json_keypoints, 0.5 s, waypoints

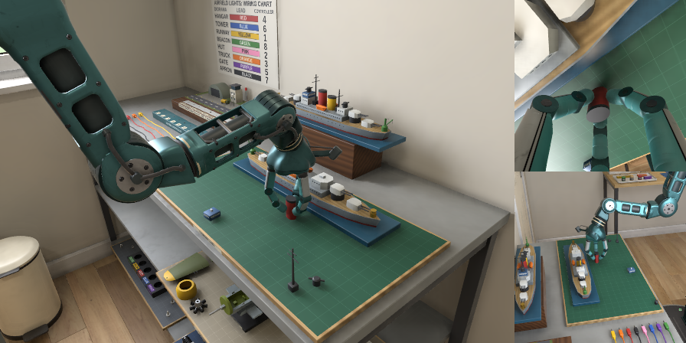R 502 19 44, 0 0 -100, -91 -42 0, 19, tips 0 -18 153, 15 9 153, -15 9 153. Base. Camera 57 -527 491, 49 74 -46, 82 -57 -5
{"arm": {"points": [502.1, 19.4, 164.5, 519.9, 27.5, 44.5, 484.4, 11.0, 44.5], "thumb": [0.0, -18.1, 152.7], "index": [15.4, 8.9, 152.5], "middle": [-15.3, 8.9, 153.3]}, "base": [0.0, 0.0, 0.000]}

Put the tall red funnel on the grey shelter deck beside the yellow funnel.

{"arm": {"points": [547.3, 47.7, 233.4, 558.2, 53.3, 113.5, 536.8, 41.7, 113.4], "thumb": [0.0, -12.6, 150.3], "index": [11.6, 7.0, 151.0], "middle": [-9.0, 5.2, 150.4]}}
